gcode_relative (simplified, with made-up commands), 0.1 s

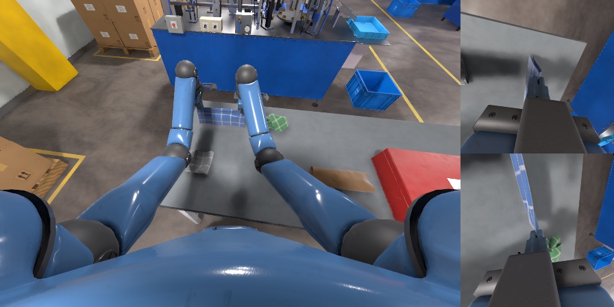R 688 -67 943, 26 -4 -96, 96 -12 27, 2. L 717 153 944, 26 -4 -96, 95 -13 27, 2. Base. Head 0 58. Camera 99 0 1482, 53 0 -85, 0 -100 0

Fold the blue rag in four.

T1 G91 G1 X0.0 Y0.0 Z0.0 A0.0 B0.0 C0.0 S0.0
T2 G91 G1 X0.0 Y0.0 Z0.0 A0.0 B0.0 C0.0 S1.2
